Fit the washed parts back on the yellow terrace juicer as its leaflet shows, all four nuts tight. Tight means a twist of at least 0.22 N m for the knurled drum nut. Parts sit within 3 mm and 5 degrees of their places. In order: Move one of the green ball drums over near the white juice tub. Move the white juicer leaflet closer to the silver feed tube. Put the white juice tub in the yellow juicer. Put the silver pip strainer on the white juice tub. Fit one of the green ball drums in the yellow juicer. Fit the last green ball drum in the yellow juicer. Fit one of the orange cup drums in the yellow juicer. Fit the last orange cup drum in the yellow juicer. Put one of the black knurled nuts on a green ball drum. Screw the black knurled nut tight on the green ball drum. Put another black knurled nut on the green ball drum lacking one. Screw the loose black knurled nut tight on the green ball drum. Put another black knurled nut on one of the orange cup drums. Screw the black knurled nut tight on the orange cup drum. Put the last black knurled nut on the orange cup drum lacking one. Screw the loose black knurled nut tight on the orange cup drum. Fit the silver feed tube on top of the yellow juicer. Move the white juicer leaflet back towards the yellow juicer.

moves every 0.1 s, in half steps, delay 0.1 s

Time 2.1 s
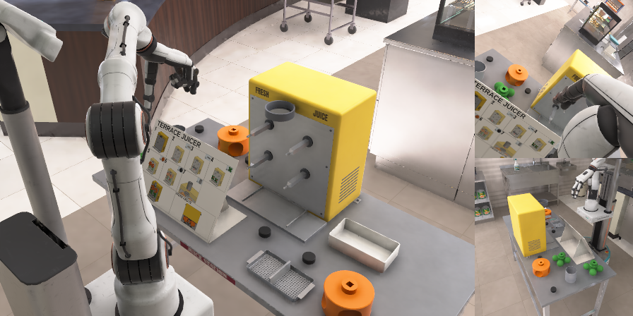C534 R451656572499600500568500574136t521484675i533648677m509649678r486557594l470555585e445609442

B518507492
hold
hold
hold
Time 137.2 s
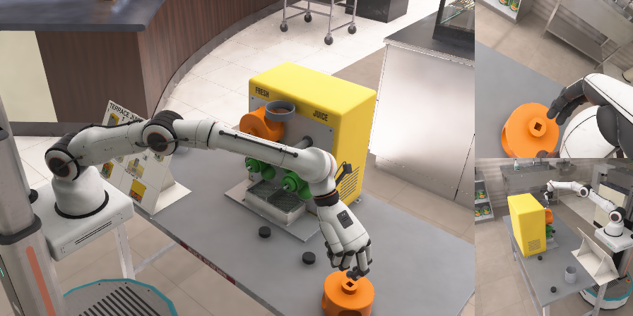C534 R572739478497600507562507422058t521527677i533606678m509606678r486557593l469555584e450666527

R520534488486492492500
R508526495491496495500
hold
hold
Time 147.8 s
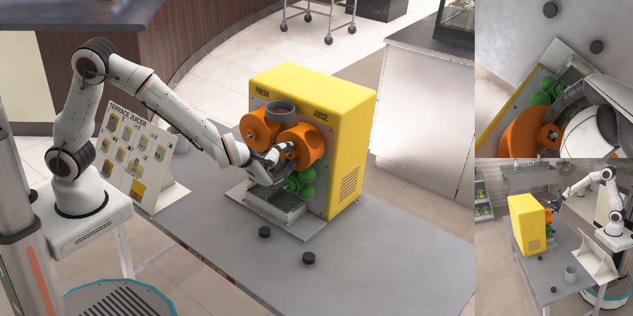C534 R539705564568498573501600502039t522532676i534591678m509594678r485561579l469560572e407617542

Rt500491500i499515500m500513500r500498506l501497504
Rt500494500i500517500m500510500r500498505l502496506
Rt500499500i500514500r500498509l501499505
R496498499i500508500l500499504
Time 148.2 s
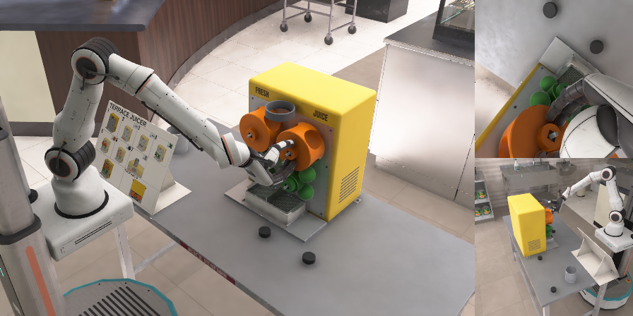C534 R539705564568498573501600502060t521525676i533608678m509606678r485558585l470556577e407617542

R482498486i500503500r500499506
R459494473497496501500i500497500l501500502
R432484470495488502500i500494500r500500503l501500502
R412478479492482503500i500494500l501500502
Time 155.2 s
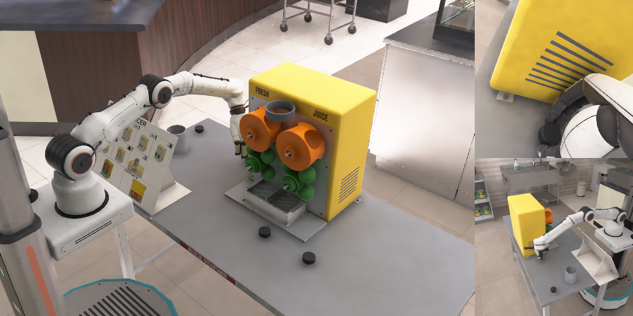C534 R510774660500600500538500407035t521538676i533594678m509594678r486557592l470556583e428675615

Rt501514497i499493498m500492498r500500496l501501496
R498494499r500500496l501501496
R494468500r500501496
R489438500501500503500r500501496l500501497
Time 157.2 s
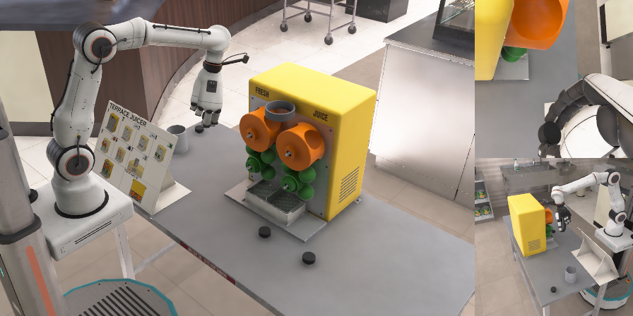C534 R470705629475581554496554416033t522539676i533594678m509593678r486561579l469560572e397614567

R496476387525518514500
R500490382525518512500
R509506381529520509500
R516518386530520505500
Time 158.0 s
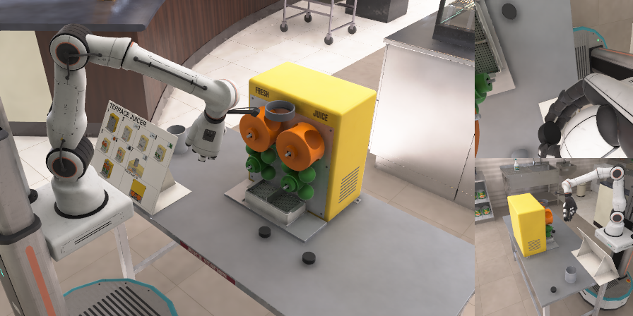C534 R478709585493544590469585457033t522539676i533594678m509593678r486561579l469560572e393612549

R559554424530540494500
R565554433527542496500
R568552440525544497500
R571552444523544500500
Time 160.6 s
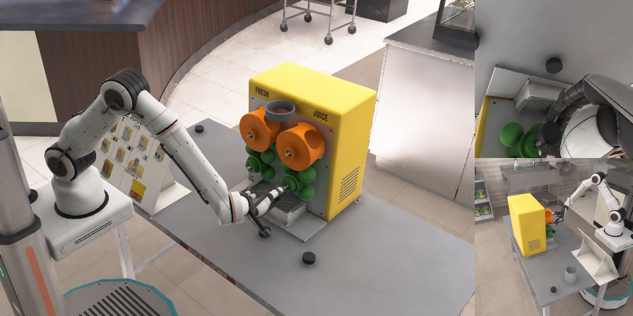C534 R529738554569500572463586535033t522539676i533594678m509593677r486561579l469560572e427633527

R499496502
R502496505501500498500
R505494508
R505494508
R506494507498498499500
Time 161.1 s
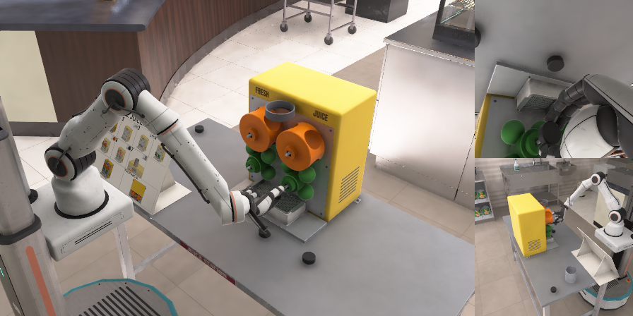C534 R530737555569500572464587535033t522539676i533594678m509593677r486561579l469560572e427633528

R506494507
R505496508
R505496508
R505498508
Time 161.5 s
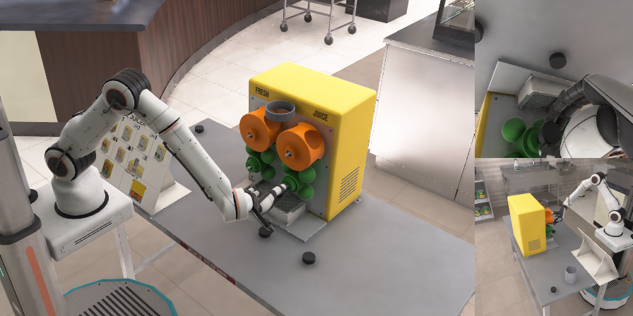C534 R531737557569500573464587534033t522539676i533594678m509593677r486561579l469560572e427633529

R507498509
R506498511
R505498508
R505498508
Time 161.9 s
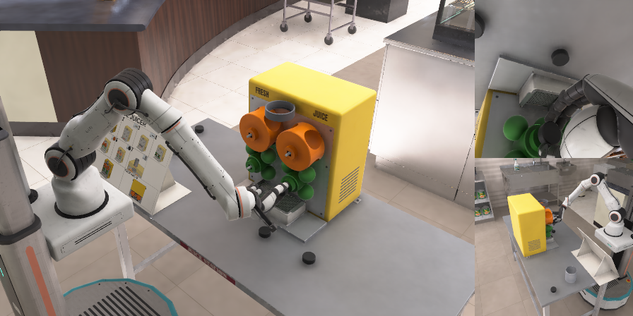C534 R533737559569500573464587534033t522539676i533594678m509593677r486561579l469560572e428634529

R505498508
R505498508
R505498508504500501500
R497498501500500500500
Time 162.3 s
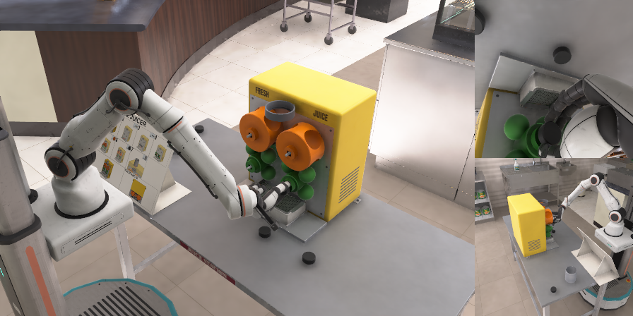C534 R534737560569500573463586535033t522539676i533593677m509593677r486561579l469560572e429634530

hold
hold
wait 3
R499498502501500498500t501511498i499495499m500495498
Rt500504499i500498499m500498499
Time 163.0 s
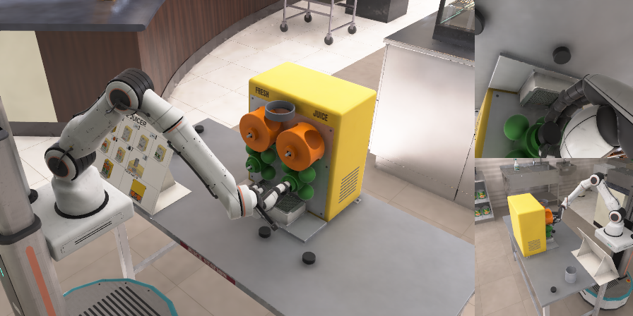C534 R534737560569500573464587534033t522539676i533593677m509593677r486561579l469560572e429634530

Rt500499500i500501500m500501500
Rt500499500i500501500m500501500
Rt500498500i500502500m500502500
Rt500498500i500502500m500502500
Rt500495500i500505500m500506500r500499501l500499501
R498498499t500492500i500509500m500510500r500497504l501497504
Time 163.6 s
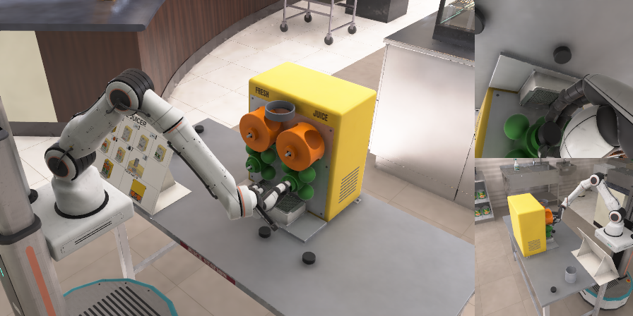C534 R534737560569499573464587534040t522535676i534596677m509596677r486561579l469560572e429634530

Rr500498504l502496506
Rr500498509l500499506
R497498501l500499504
Ri500501501m500501501r500499503
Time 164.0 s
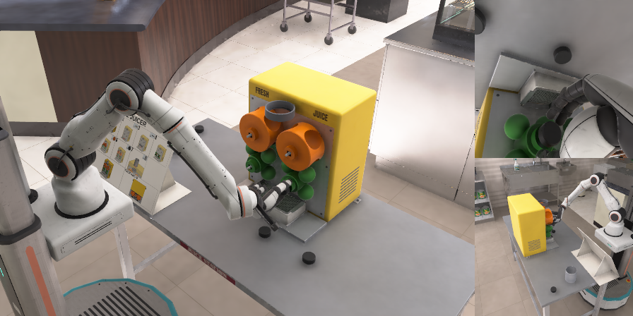C534 R534737560569499573464587534056t521528676i534605677m509605677r486558588l469556579e429634530

R498498499r500500503l501500502
R509498488r500500503l501500502
R519496477l501500502
R502478494r500500502l500500503
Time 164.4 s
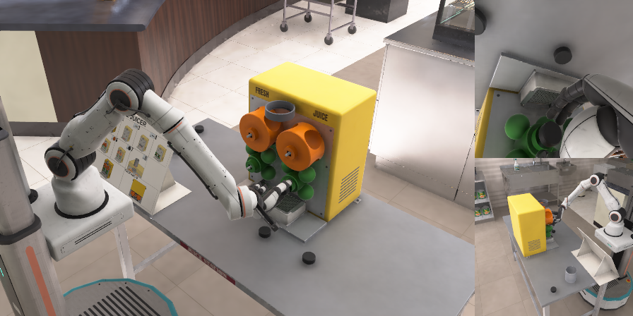C534 R536737558569499573464587534057t521528676i534606678m509606678r486557592l469556582e430635529

R472460522l500500502
R466448532m500498499
R479450522i499496499l501500501
R496450505i499492499
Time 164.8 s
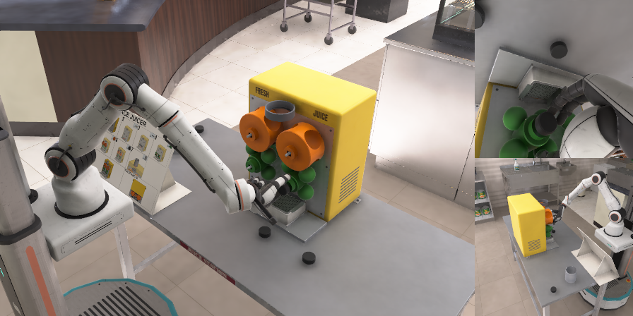C534 R532729562569500573464587534061t522528676i534613679m509606678r486557593l469556584e423628533

R513452488i499489498
R527464474i500488498
R535482464i501489498
R538508463i502496500
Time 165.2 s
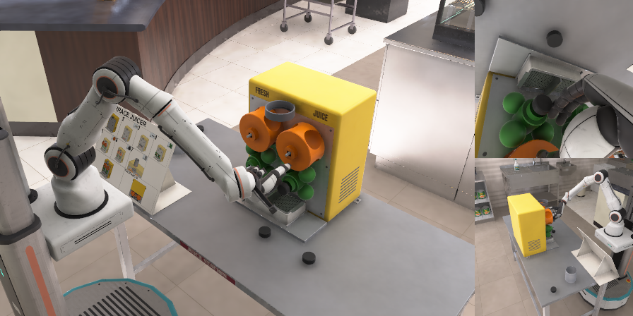C534 R534721559569500573463586535054t522528676i532601677m509606678r486557593l470556585e423628532

R536522467i502502501
R532530472i502505502
R534540472i501506501
R524550488i500504501m502509503
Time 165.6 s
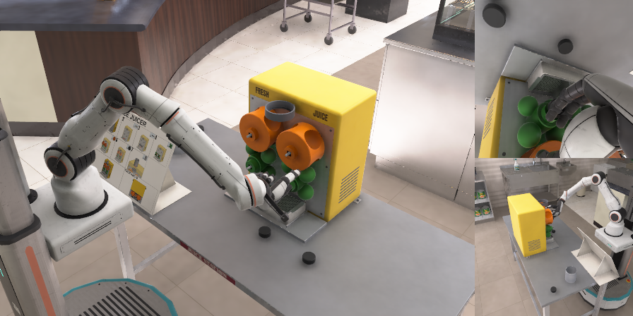C534 R541724551568500573463586534050t522528676i534601678m507596675r486557593l470556585e429635527

R509554505i499503500m502514504
R490546522m501516505
R476536536i500501500m501518505
R465516547m500519505
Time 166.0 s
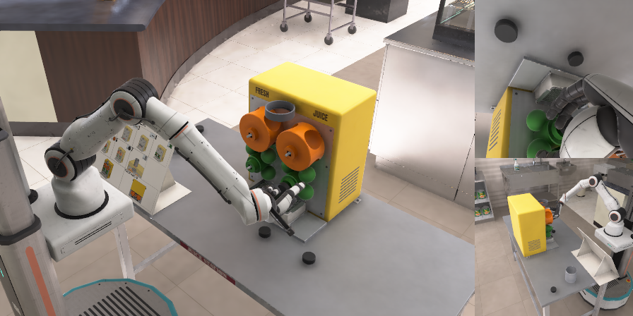C534 R543734550568500573464587534053t522528676i533605678m511599676r486557593l470556585e432638526

R459494551m499513503
R461478539m498502501
R466474528m498494499
R474464524m498491498
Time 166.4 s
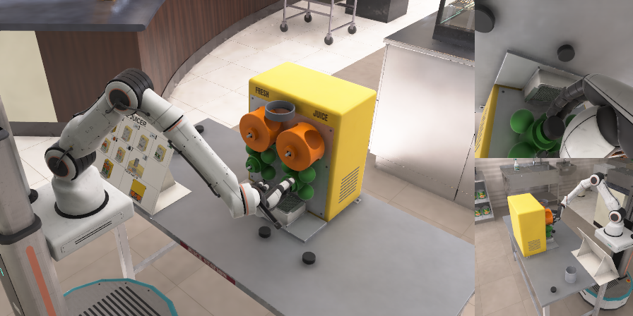C534 R535733560569499572465587534064t522528676i535610679m510616680r486557593l470556585e426631531

R482454519i498494499m499492498
R497452503i498490499
R513454488i499489499m500498499
R527466474i500489499
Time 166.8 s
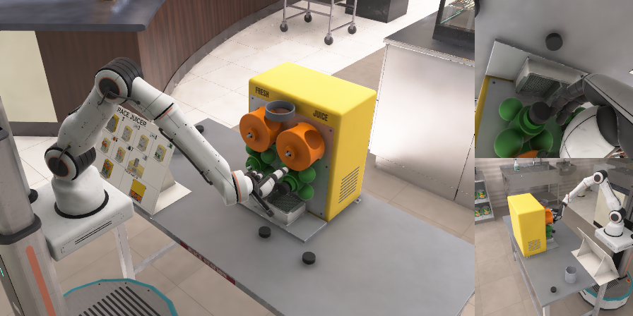C534 R532724563569500573464587535060t521528676i533610678m509607678r486557593l470556585e421627533

R535484464i501491499
R539508461i502497500
R536524467i502502500
R533532470i502506501
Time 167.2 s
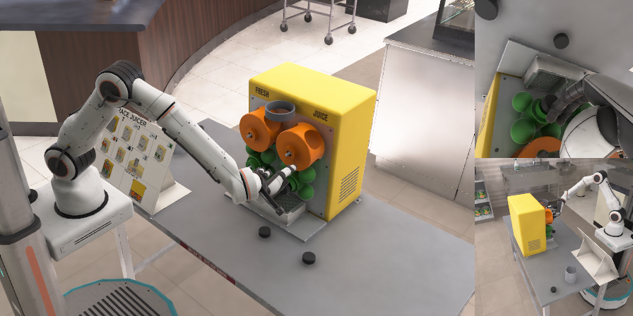C534 R539722556568500573463586535051t521528676i533597677m507604677r486557593l470556585e426631530

R532540472i501507501m502504502
R527550485i500505501m502509503
R512556502m503514504
R491548522m503517505
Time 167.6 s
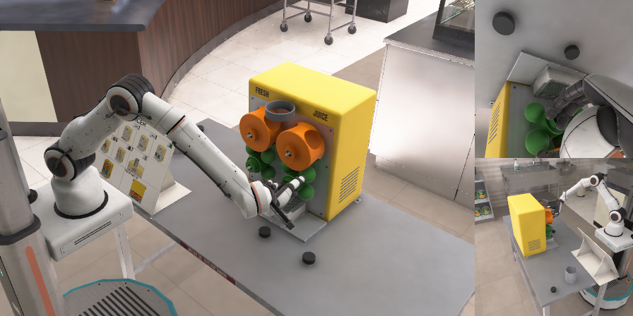C534 R544729549568500574463586534051t522528676i534605678m508595675r486557593l470556585e432638526

R475536537m502519505
R462514550m501519505
R452490557m498511503
R442474555498502499500m498501500
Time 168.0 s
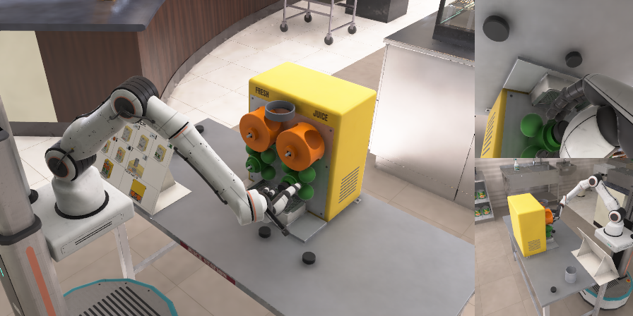C534 R538735557568499573465587534061t522528676i534605678m512616680r486557593l470556585e429634530

R438476555495500496500m498494499
R460508538494500493500m498491498
R491554507492498493500m499492498
R528568472
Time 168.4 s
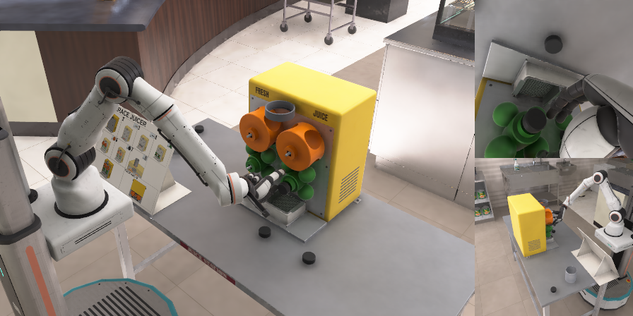C534 R529734566569499572469590531058t521528676i534606678m509609679r486557593l470556585e425629534

R554552448497498497500
R560520439495500496500m500499500
R549494450493502495500t505507500
R521460478491502495500t501502500
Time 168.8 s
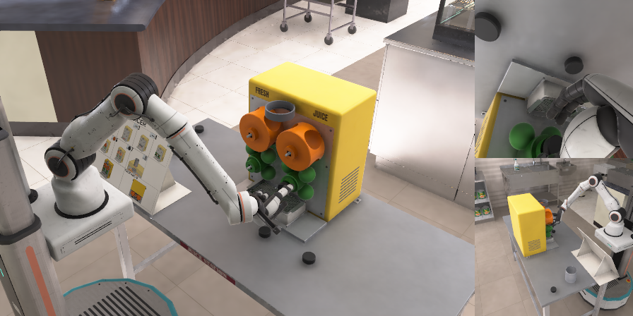C534 R540743556568499573472592528058t521527676i534606678m509606678r486558593l470556585e433638528

R488442508491502495500
R460442538494502493500
R439458558495500496500
R438480562496500494500m499492499
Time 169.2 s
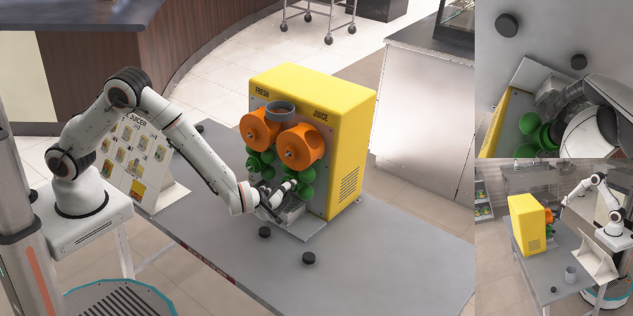C534 R536733559569500573476594523061t522528676i535608678m509611679r486558593l470556585e423628534

R448510551496500494500
R478540519496500494500i499496499m500499500
R511554487494498493500i500499500m500501500
R542548458495498496500
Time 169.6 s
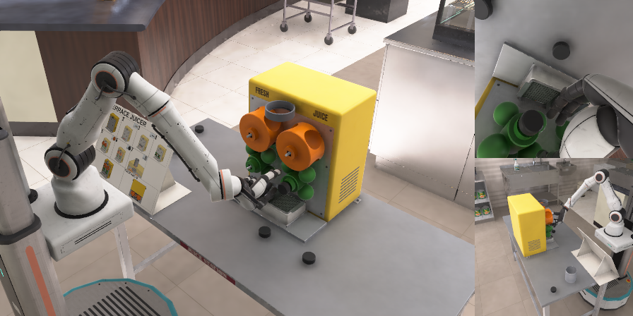C534 R528737566569499572481596519056t522528676i534605678m509605678r486558593l470556585e423628535

R556530444497500497500
R532496467495500496500
R500468500493500495500t508508500
R485464518t503506500
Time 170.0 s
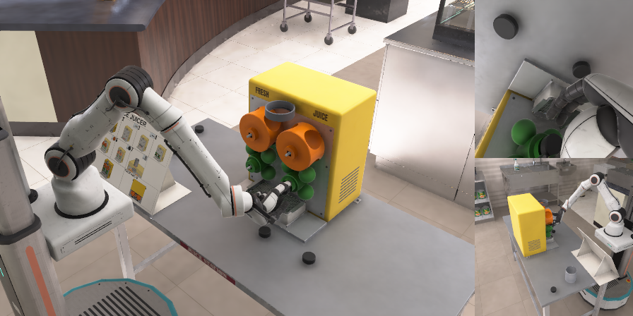C534 R536740559568499574484598516059t521526677i534605678m509606678r486558593l470556585e426631533

R490482509498502499500t501501500
R497498501t499499500
hold
hold
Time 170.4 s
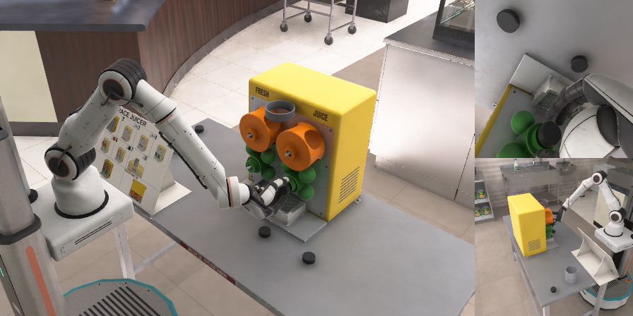C534 R535737561569500573485598514056t522528677i534605678m509606678r486558593l470556585e424629534

hold
Rt500505500i500494500m500495500
hold
Rt500505500i500494500m500495500
Rt500504500i500494500m500495500
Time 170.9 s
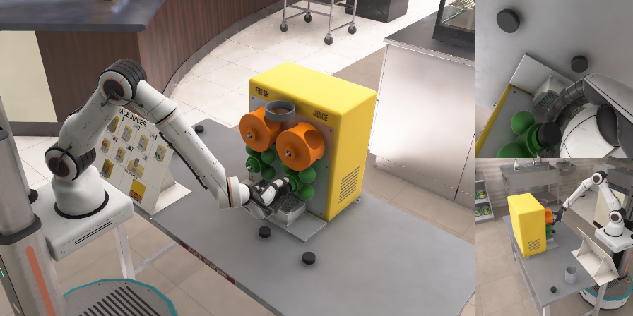C534 R535737561568500573485598514047t522532677i534599678m509601678r486558593l470556585e424629534

Rt500504500i500494500m500495500
Rt500504500i500494500m500495500
Rt499504500i500494500m500495500
Rt499504500i500499500m500495500
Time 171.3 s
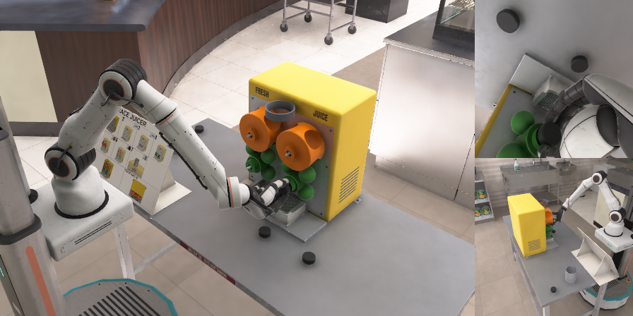C534 R535737561568500573485598514036t522536677i534593679m509594678r486558593l470556585e424629534

Rt500499500m500495500
Rt500505499i499495499m500498499
Rt501515496i498489497m500494497r500500497l500500497
Rt501522494i498487496m500491496r500500496l501500496
Rr500500496
R497498501501500503500r500500496l501501496
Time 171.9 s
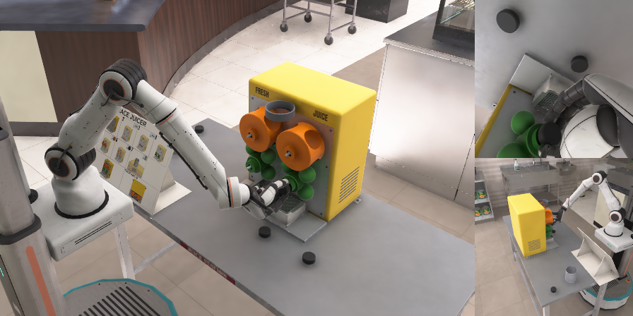C534 R535737561568500573485598514032t522538676i534591678m509592678r486557590l470556582e424629534

R497498501506500507500t502523494i498486496m499490496r500500496
R498498499512500513500t502524494m499489496r500501496l501501497
R497498501519500518500r499501496l500501497
R497498501524500522500t504524493r499501496l500501497
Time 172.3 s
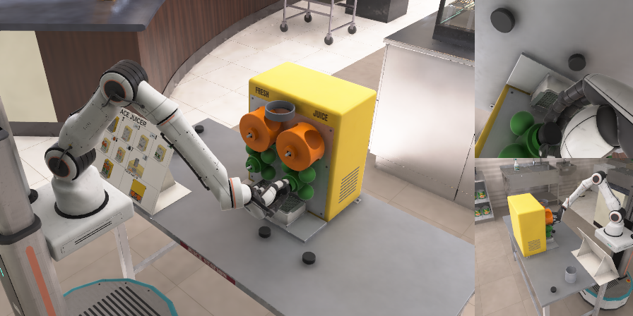C534 R535737561569500573478595520032t519538676i534591678m508592678r486558585l470557577e426631533

R497498501527500525500t506526493i497486496m500488496r499501496l500501497
R497496501526500527500t507528492i497484496m500487495r500501497l500501497
R496496500527498525500r500502498
R497496501529498526500t508528492i497484495r500502498l500501498
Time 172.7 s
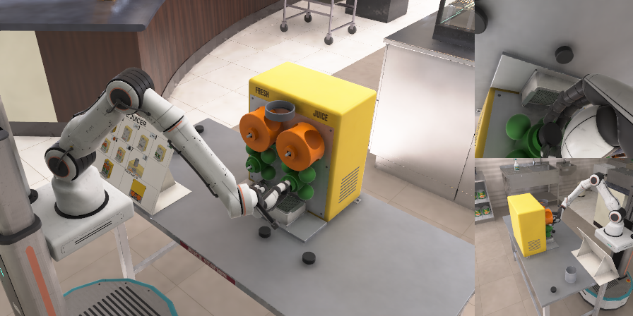C534 R535737561569501572461584537031t518539676i535591679m509592678r486559581l469559573e431636529

R497498501529500526500
R497496501529500526500
R497496501526500523500t511528491r499501499
R497496501520500516500
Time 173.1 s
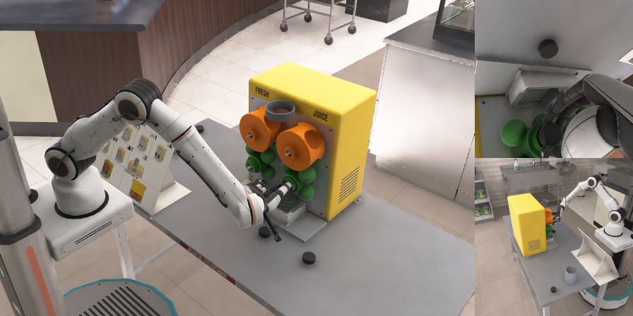C534 R535737561569501572445566551031t516539676i535590678m509592678r486560579l469560572e435642526

R497498501498500499500t513528492m499486494
hold
Rt514529492
hold
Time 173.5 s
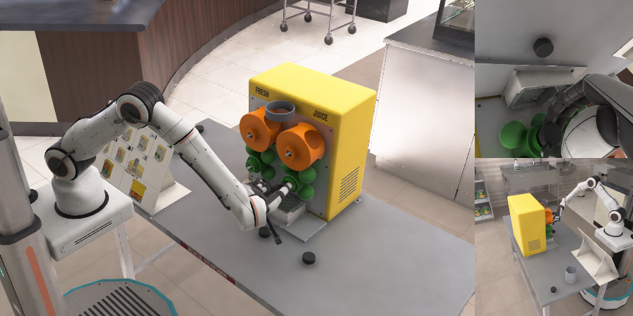C534 R535737561569501573445566551031t518539676i535590678m509592677r485561579l469560572e435641526

hold
Rt512526493i496486496m499488496
Rt506512497i498494498m499494498
Rt500499500i501500500m501500500
Ri500501500m500501500
Rt501499500i500502500m500502500
R498498499502500501500t501499500i500502500m500502500
Rt501497500i500504500m500504500
